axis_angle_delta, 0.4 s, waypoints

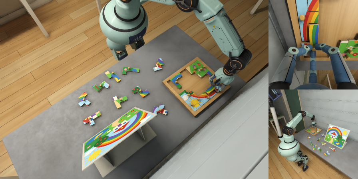R 622 110 49, 0 0 -100, -84 54 0, 7, tips 0 -11 146, 12 6 146, -10 5 146. Base. Camera 679 -517 932, -34 25 -91, 63 78 -2

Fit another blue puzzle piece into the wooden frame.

position: 0.0 -0.1 -0.7; rotation: -1.00 0.00 0.02 0.5; gripper: 0.0; thumb: 0.1 0.5 -0.2; index: -0.6 -0.5 -0.3; middle: 0.5 -0.2 -0.2
base: 0.0 0.0 0.0
